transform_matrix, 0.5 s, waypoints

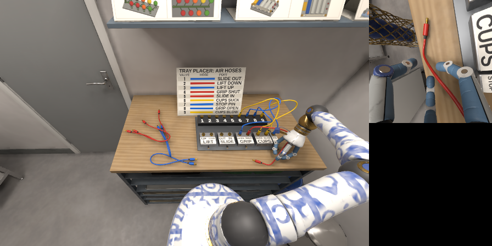R 375 -329 53, -33 34 -88, 61 -63 -47, 37, tips 0 -38 147, 18 10 146, -18 11 147. Base. Head 0 50. Camera 16 151 735, 64 0 -77, 0 -100 0
matrix: 0.719 0.614 -0.327 0.375 0.695 -0.632 0.342 -0.329 0.003 -0.473 -0.881 0.053; gripper: 0.037; thumb: 0.000 -0.038 0.147; index: 0.018 0.010 0.146; middle: -0.018 0.011 0.147
base: 0.000 0.000 0.000
head: 0.000 0.873

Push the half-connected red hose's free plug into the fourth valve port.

matrix: 0.707 0.613 -0.354 0.376 0.708 -0.612 0.354 -0.329 0.001 -0.501 -0.866 0.036
